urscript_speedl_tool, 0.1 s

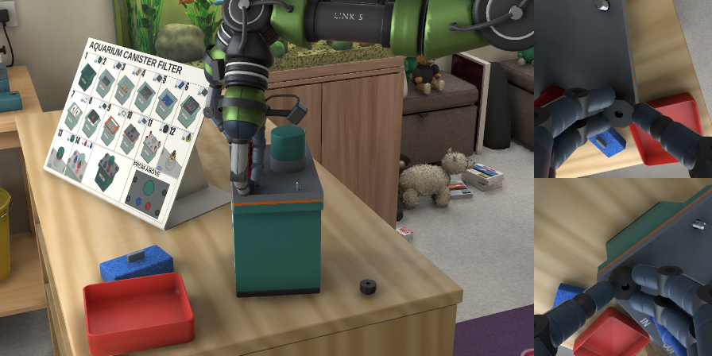R -54 461 1225, 10 99 -11, 89 -13 -44, 12, tips 0 -15 143, 12 15 145, -12 12 144. L -38 466 1048, -2 99 14, -18 14 -97, 13, tips 0 15 143, 12 -15 145, -12 -16 145. Base. Camera 672, -1 40 92, 100 2 0

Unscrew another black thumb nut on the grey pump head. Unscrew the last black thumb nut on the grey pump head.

speedl(in_tool([-0.003, -0.010, -0.013, 0.05, 0.00, -0.40]), a=5) # right
rq_move(254) # right
set_thumb([0.000, 0.000, 0.000]) # right
set_index([0.000, 0.000, 0.000]) # right
set_middle([0.000, 0.014, 0.005]) # right
speedl(in_tool([-0.033, -0.010, -0.057, -0.19, -0.41, -2.40]), a=5) # left
rq_move(254) # left
set_thumb([0.000, 0.000, 0.000]) # left
set_index([0.000, 0.010, 0.000]) # left
set_middle([0.000, 0.000, -0.010]) # left
set_base([0.000, 0.000, 0.00])
